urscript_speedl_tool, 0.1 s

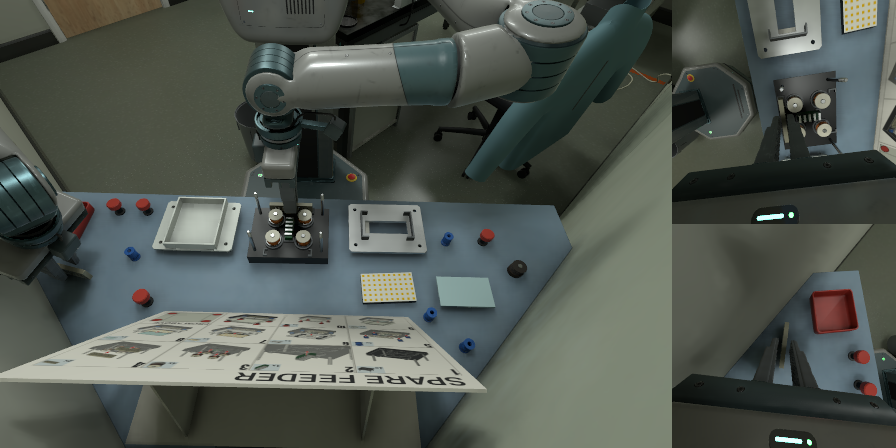R -471 548 273, -39 91 11, 25 -1 97, 22. L -76 521 402, 0 100 0, -1 0 -100, 14. Base. Camera 578, 2 83 56, 100 -2 0

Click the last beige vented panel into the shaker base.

speedl(in_tool([0.007, 0.001, 0.012, 0.00, 0.00, 0.00]), a=5) # right
rq_move(212) # right
speedl(in_tool([0.069, 0.015, -0.159, 0.00, 0.00, 0.00]), a=5) # left
rq_move(227) # left
set_base([0.000, 0.000, 0.00])
